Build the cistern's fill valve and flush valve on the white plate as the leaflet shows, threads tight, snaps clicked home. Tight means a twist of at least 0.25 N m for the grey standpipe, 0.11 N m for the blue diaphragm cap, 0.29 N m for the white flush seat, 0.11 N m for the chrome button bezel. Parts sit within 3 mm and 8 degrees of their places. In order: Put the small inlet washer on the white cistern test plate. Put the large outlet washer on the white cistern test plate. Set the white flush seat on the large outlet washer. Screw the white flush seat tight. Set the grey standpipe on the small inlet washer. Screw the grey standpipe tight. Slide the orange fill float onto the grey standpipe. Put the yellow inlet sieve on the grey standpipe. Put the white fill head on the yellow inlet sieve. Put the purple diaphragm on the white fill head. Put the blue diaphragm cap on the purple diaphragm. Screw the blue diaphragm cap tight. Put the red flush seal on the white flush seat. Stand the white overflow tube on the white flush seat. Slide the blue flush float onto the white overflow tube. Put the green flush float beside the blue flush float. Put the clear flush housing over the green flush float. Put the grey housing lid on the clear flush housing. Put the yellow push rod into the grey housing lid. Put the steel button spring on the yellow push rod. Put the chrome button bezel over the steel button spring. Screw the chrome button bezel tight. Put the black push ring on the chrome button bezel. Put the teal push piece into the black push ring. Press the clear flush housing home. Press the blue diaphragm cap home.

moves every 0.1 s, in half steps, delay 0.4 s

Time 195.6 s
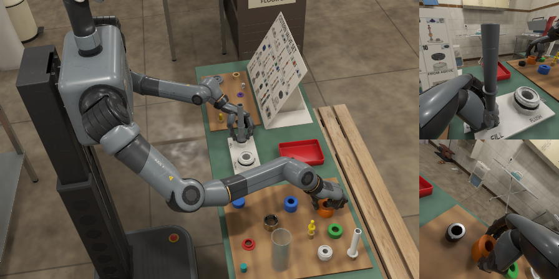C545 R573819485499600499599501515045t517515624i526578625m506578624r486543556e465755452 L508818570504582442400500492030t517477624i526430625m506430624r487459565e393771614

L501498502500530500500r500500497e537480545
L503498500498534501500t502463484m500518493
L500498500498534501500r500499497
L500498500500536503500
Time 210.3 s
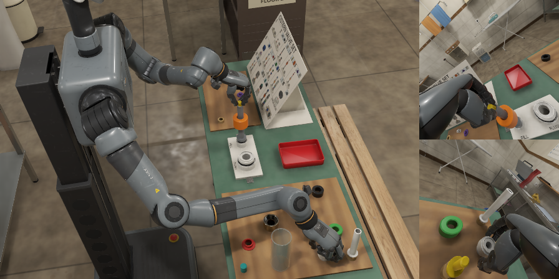C545 R564820444498600499585501448044t517516624i526576625m506576625r487540567e455757441 L508774569499600499404499471006t517467623i524443625m506446624r486457557e424767615

R500496500t500501500i500498500m500499500 Lt501493498i500506498
R500482500t501511498i500494498m500496498r500500499 Lt500498500i500502500m500501500
R501460502500498500500t502521495i499490497m500492497r500500497 Lt500501500i500499500m500499500
R500436507500492500500t502528492i499487496m500489495 Lt500501500i500499500m500498500
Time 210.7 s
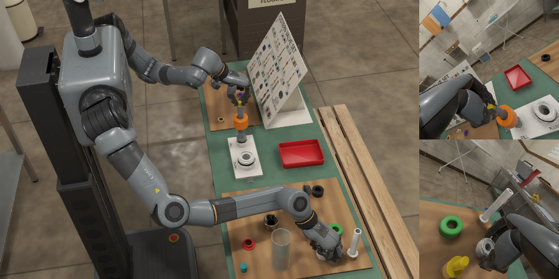C545 R564820444498600499585501448036t517518624i526571625m506570625r487540567e455757441 L508774570499600499404499471005t517466623i524443625m506446624r486457556e424767615

R496416512500488500500t502526493m500489496r500500497 L498504501t500502500i500498500m500497500
R490406527500484500500t502526493i499485496m500487496r500500497 Lt500502500i500498500m500496501
R482402540500482500500t503526493r500500497e492480471 Lt500506500i501493500m500491501r500501502
R473408556500482500500r500500497e493484476 Lt500511500i501486499m500481501r500501505
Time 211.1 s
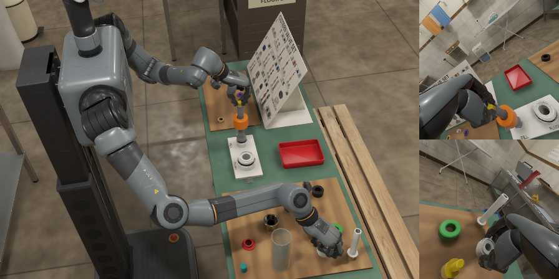C545 R564812444498600499587501450033t517520623i526570625m506570624r487540564e454755438 L508774570499600499404498471008t517468623i525442625m506446624r486457556e424767615

R467418567500482500500e496490483 L500498500i501487499m500478500r500503506
R461432581500482503500r500500497e498496494 L501478502t500505500i501493500m500486500r500502506
R460442589500482503500e504500502 L503462508500498500500m500498500r500501505
R458452593501482502500e507504510 L502486540500494500500m500503501r500500504
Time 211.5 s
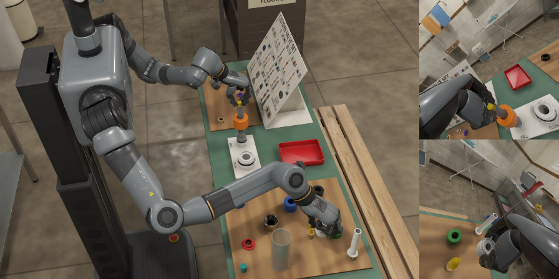C545 R561792452499600499592500461032t516521623i526570625m506570624r487540561e452752432 L507774570498600499404498471021t517474623i525435625m506438624r487458558e424767615

R456460597501482502500r500501498e509506516 L501520578500490500500
R455466603500482500500e512508521 L502546597499488498500m500502500
R451472605500482500500e514510524 L502558601499488498500
R453476604500484500500r500502499e518510529 L502564601500488500500
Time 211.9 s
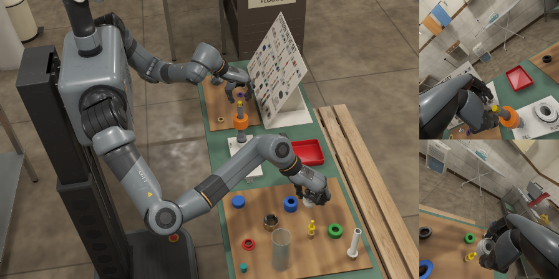C545 R553781468499600498596500472032t516521623i526570625m506569624r487540558e452752431 L508769571499600499405498470036t517479623i526427625m506425624r487460564e426767615

R455478600501484502500e523508533 L505566597502486499500r500500501
R457480599501482502500 L502566594502486499500
R456480601500482500500 L499564593502488499500
R455478603500482500500 L498562594502488499500
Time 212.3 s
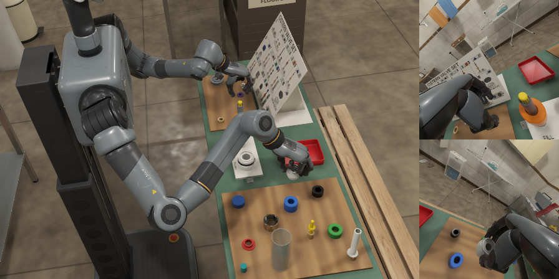C545 R542773492500600498599500486032t516521623i526570625m506569624r487542556e455754437 L508782594498600498408498461034t517479623i526428625m506428624r487460566e411766624

R452476602501482502500 L501562595500486500500
R452474602501482502500 L502564594500486500500
R451476601500482500500 L504564593502486499500e485492510
R451478598500482500500 L502562589502488499500
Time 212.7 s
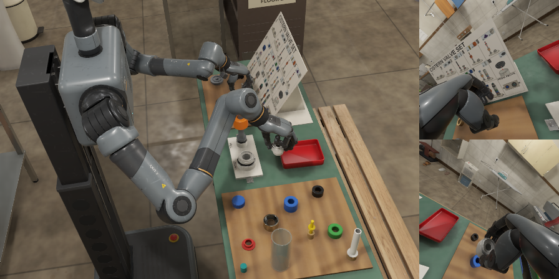C545 R534769511500600498600500498032t516521623i526570625m506569624r486543556e459755443 L509794612499600499411498454034t517479623i526428625m506428624r487460567e404765627

R451478598500482500500e529492563 L500556580500488497500
R454476598501482502500e529488565 L500544563500492497500
R456476597501482502500e527486569 L503530542502494499500
R456482597500484500500 L503514522
